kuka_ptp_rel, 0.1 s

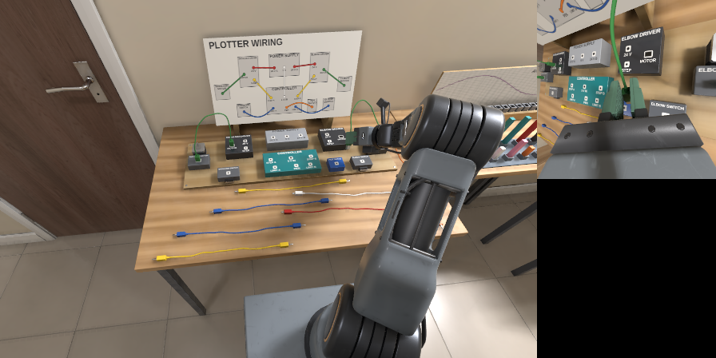R joints 32 42 93 75 47 88, 611 -184 113, 67 41 -62, 22 -90 -36, 14. Torso joints 471. Base. Head -7 52. Camera 15 158 693, 62 -7 -78, -11 -99 0

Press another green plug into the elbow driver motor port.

PTP_REL {A1 -0.98, A2 1.05, A3 0.66, A4 10.58, A5 -0.65, A6 -10.37}
GRIP(0.0)
